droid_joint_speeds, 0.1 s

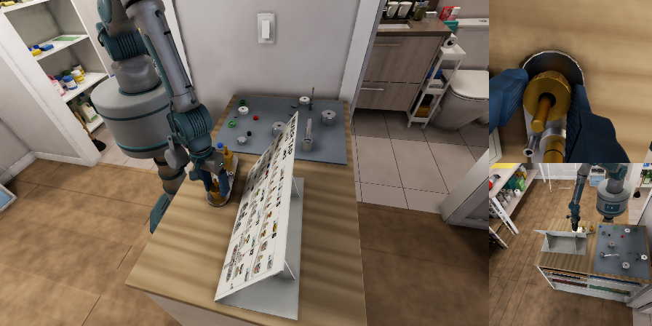R joints 40 48 108 0 24 -117, 427 -333 47, -1 0 -100, -98 21 1, 43. Torso joints 305. Base. Camera 693 -761 615, -23 68 -70, 97 24 -8

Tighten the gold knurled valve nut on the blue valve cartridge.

[-0.03, -0.01, 0.02, 0.01, -0.01, 0.73, 0.63, 0.000, 0.000, 0.000, 0.00]
